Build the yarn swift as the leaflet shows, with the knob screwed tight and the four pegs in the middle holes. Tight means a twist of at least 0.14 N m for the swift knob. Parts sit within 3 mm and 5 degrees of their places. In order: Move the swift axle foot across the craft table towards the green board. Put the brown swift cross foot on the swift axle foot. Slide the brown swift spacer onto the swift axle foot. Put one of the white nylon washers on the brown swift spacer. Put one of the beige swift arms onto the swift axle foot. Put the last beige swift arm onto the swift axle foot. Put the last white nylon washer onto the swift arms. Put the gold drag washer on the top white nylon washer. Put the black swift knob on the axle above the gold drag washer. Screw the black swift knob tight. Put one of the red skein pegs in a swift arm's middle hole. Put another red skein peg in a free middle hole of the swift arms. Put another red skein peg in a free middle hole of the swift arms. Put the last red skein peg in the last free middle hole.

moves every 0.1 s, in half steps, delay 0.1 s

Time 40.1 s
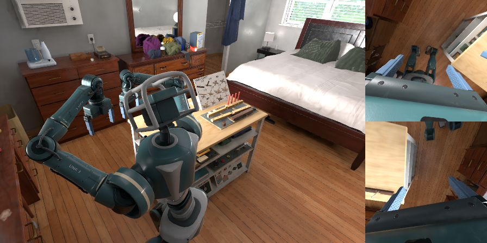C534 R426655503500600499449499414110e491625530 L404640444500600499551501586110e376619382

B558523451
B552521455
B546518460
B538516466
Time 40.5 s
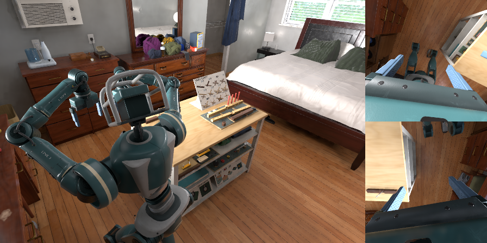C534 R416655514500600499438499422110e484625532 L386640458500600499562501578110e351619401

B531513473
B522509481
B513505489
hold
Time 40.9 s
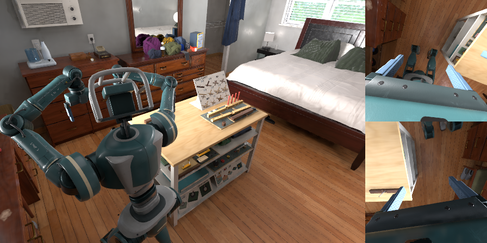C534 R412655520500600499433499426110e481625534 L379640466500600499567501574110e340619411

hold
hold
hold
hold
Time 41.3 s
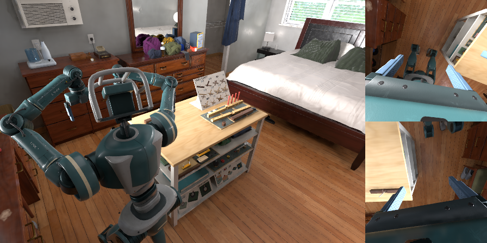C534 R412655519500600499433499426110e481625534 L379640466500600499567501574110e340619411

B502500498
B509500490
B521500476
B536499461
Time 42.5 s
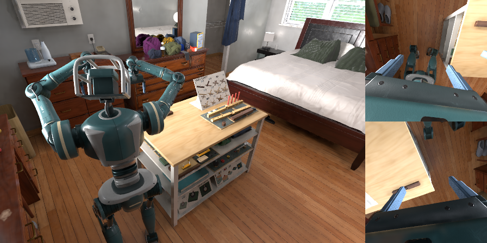C534 R426655566499600500410499457110e496625552 L375640529499600499590501543110e318619493

B529499468
B514499484
hold
hold
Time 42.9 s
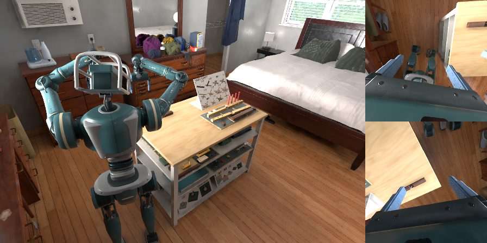C534 R431655572499600499407499463110e499625554 L377640539499600499593501537110e318619507

hold
hold
hold
hold
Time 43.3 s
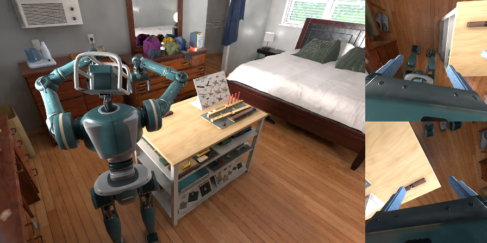C534 R430655572499600500407499463110e499625554 L377640538499600500593501537110e318619506

R502504504500502500460 L496500496
R511524521500514500460 L469506482500496500500e468492472
R521548543500528500460 L440512468500492500500e440482440
R528562560500538500460 L419514457500488500500e426476415
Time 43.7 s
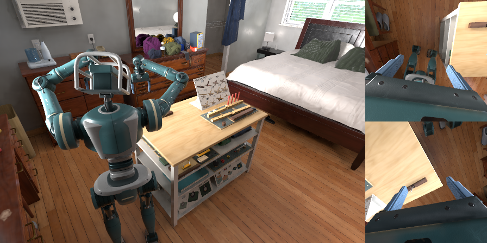C534 R433660576499600500404499472090e500628554 L371641535499600500592501540110e311617500

R533568570500542500467 L413514454500486500500e429476403
R535574576500544500500 L410514450500486500500e434478392
R537576576500544500500 L410512448500486500500e441490394
R537576574502542500500 L410510448498488500500e449500399
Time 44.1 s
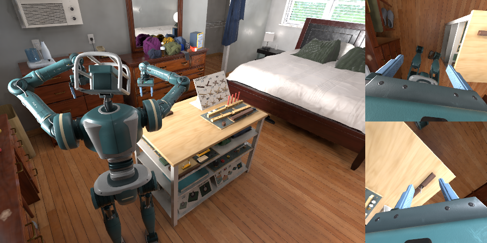C534 R440675592499600499400499503057e503635555 L352644524499600500587500549110e297613478

R537576572502542500500 L410510448498488500500e454516409
R537574572502544500500 L408510450500486500500e456534417
R537572572502544500500 L405510452500486500500e459546423
R537572574502544500500 L405514452498486500500e465550424
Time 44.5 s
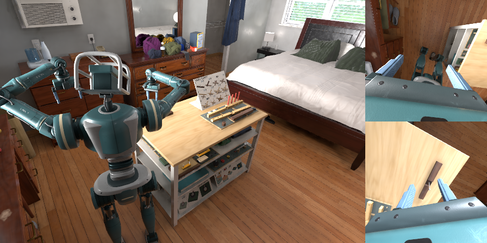C534 R448691606499600500406500534057e503640556 L333646514500600500582500557110e287620460

R539572575500542500500 L405518452498486502500e471550426
R537572574500542500500 L405518452500486502500e479548423
R535570570502544500500 L404514450500488502500e490532416
R533568566502542500500 L410514450500488500500e500522414
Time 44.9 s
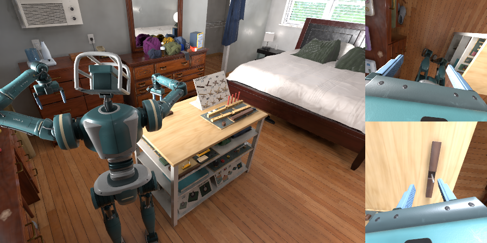C534 R455706622500600500422500562057e497646560 L312650504500600500576500565110e283629443

R528562562502538500500 L421514453500488500500e509510421
R522554553502530500500 L435512460498490502500e510508437
R515540541502524500500 L450508469498492502500e509504457
R508522524 L471504484e504502478
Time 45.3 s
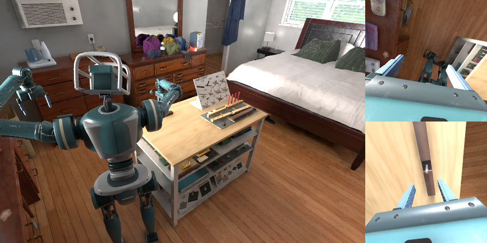C534 R461718633500600500438500579057e488652565 L298653495500600499571500570110e284632429

R501506510 Le501500492
hold
hold
L500498500500500500500
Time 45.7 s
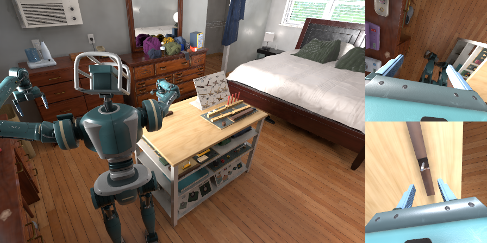C534 R461719634500600500439500579057e487653565 L297653495500600499571501570110e284632428

hold
R500520500
R502554498
R502580498
R500584498
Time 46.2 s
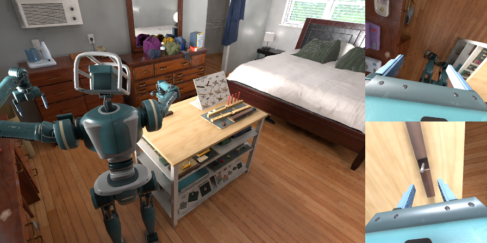C534 R461726634500600500439500580057e486657565 L297653494500600499571501570110e284632428

R500576500
R502566502
R500550502
R500528502
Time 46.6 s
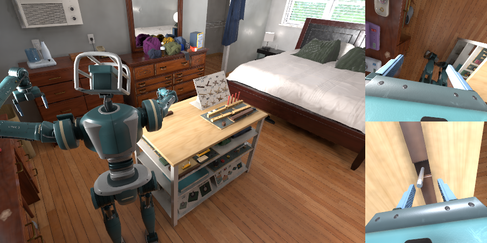C534 R461741634500600500439500579057e481665566 L297653494500600499571501570110e284632428

R498510502
hold
R500502500
R500500500500502500460
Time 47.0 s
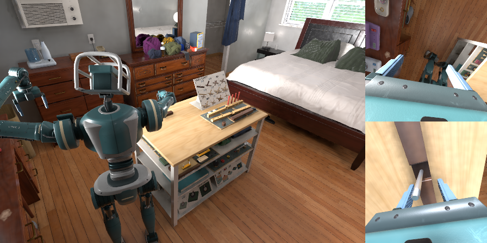C534 R461744634500600501439499579057e480666566 L297653494500600499571501570110e284632428

R500500500500502500460
R500500500500500500460
R500500500500500500460
R500500500500500500462
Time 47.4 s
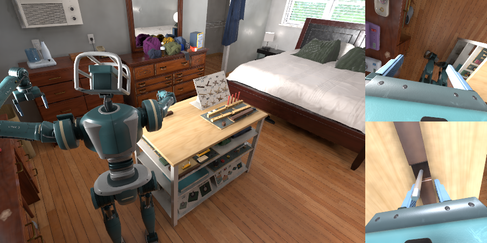C534 R461744634500600500440500580036e480666566 L297653494500600499571501570110e284632428

hold
hold
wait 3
R508462493
R515430487500502500500
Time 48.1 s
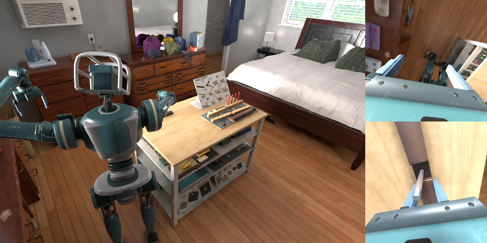C534 R461742634500600500440500580036e482664566 L297653495500600499571501570110e284632428

R521438485500514502500
R521474481500526502500
R530496474498532500500
R540498465498536500500
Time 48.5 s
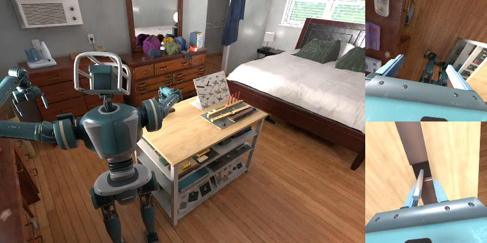C534 R466734630500600501453499588036e493659562 L297653495500600499571501570110e284632428

R546496463500538500500
R546498465500538502500
R546500467500538502500
R546502465500538500500
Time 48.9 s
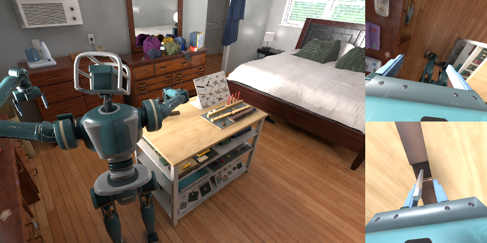C534 R476734622500600501479499598036e505657556 L297653495500600499571501570110e284632428

R546500463498538500500
R548500463498538500500e544488465
R548500463498538502500
R546498463500538502500
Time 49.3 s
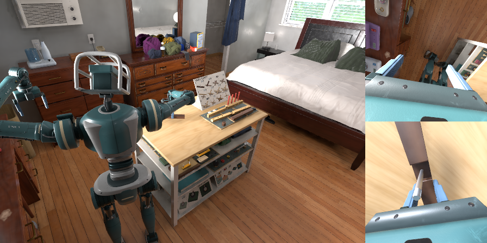C534 R485734615500600501504499600036e512656551 L297653495500600499571501570110e284632428

R546498463500538500500
R548496463500538500500
R550498463498538500500
R550498464500538500500
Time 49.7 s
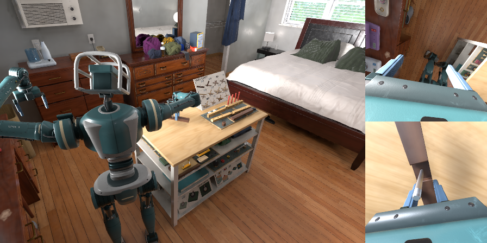C534 R496734607500600501535499594036e522655541 L297653495500600499571501570110e284632428

R548500467500538500500
R548500467500538500500
R546498465500538500500
R544498463500538500500
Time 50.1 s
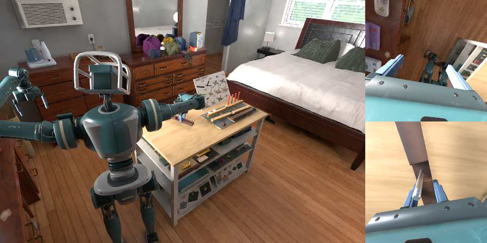C534 R506734600501600501560499580036e529655532 L297653495500600499571501570110e284632428

R543498461500538502500
R546498463500538502500
R546500463500538500500
R544502463500536500500
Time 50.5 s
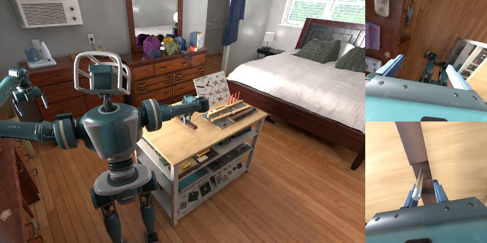C534 R516734592500600501580499560036e533654523 L297653495500600499571501570110e284632428

R546502463500538500500
R548500465500538500500e513504457
R548498465500538500500e511510457
R546498465500538500500e513506459
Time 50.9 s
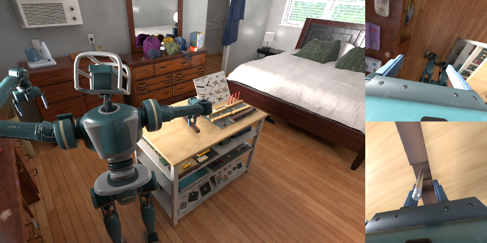C534 R526734584501600500594499535036e537655514 L297653495500600499571501570110e284632428

R538500469500538500500
R532506476500534500500
R525522484500520500500
R521540485500508500500
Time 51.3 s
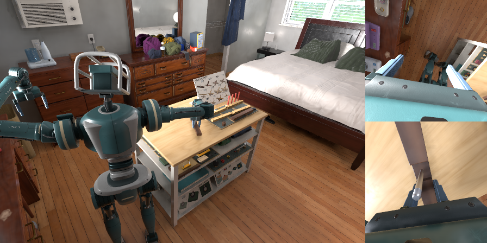C534 R533736579500600500599500513036e538655509 L297653494500600499571501570110e284632428

R511532491
hold
hold
hold
R500508500
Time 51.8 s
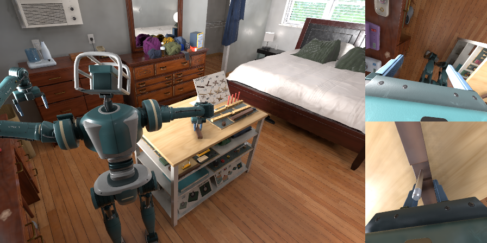C534 R534741578501600500599500513036e538655509 L297653495500600499571501570110e284632428

R502516500
R502516498
R500510498
R500506500
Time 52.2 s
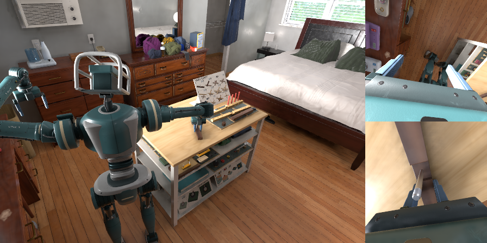C534 R535743578500600500599500512036e538655510 L297653495500600499571501570110e284632428

hold
hold
R500500500
R500502500500500500514
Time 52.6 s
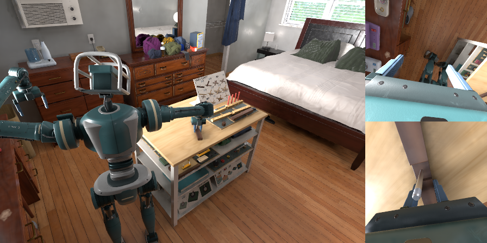C534 R535744578501600500599499512036e538655511 L297653494500600499571501570110e284632428

R500502500500500500513
hold
hold
R500494500
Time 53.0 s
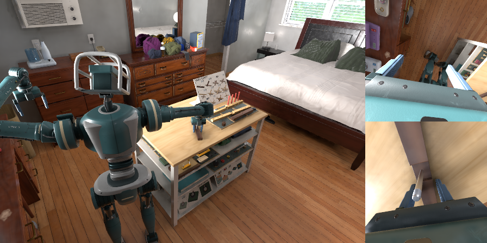C534 R535744578501600500599499512049e538655511 L297653494500600499571501570110e284632428

R500464500
R500432500
R502410500e507502463
R504402500e506504470
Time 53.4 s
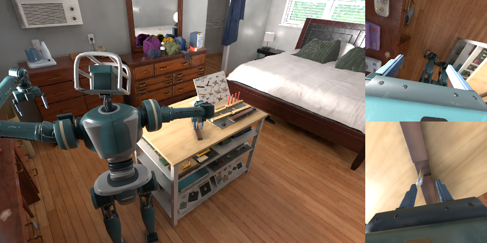C534 R535732578501600500599499513049e539655506 L297653494500600499571501570110e284632428

R504402500e504502476
R500408498e503500484
R498424498e501500490
R498442498e500502500
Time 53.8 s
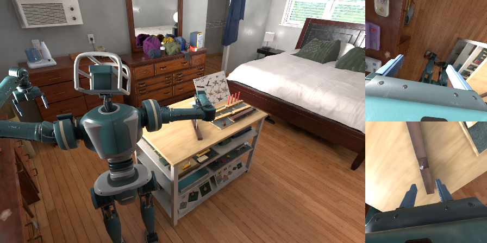C534 R535713577501600500599499512049e539655502 L297653494500600499571501570110e284632428

R498468500
R500488500
hold
hold
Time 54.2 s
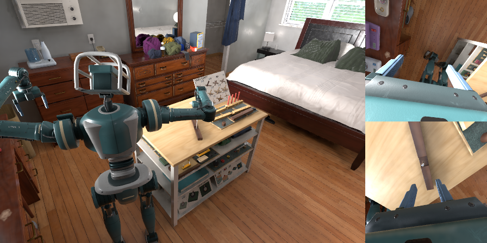C534 R535708577501600500599499512049e539655502 L297653494500600499571501570110e284632428

B499500501
B493499506
B482497516
R500500498 B470494528
B458491539
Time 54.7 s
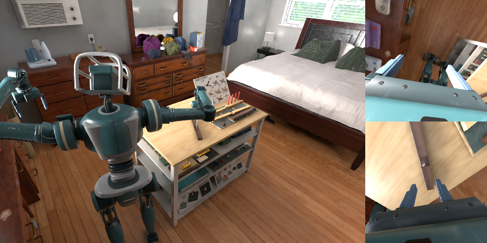C534 R533709577501600500599499516049e541655502 L298653487500600499569501573110e289632417

B449489548
B442487554
B438486558
B436486560
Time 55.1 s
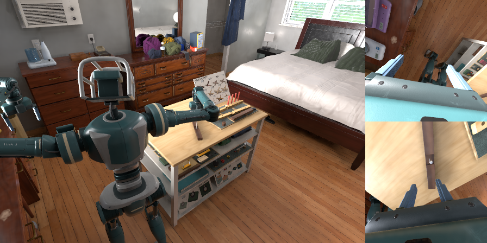C534 R528709575501600500596499530049e547655501 L309653452500600499558501582110e311632379

B437486560
B440486557
B446488551
B454490543
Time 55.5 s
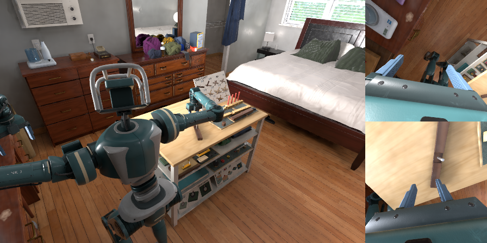C534 R523709571501600500589499545049e553655502 L328653412500600500543500590110e341632342

B465493533
B477495522
B489498511
B496498505
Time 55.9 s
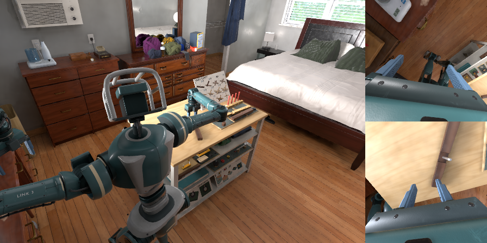C534 R521709569500600500585499553049e556655502 L340653393500600500535500594110e356632328

B495496505
B488491511
B481486517
B475482522
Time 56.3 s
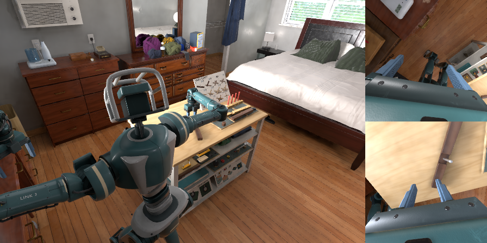C534 R520709570501600500583499555049e559655505 L344653390500600499532501595110e364632324

B470478527
B465474531
B462471535
B458468539
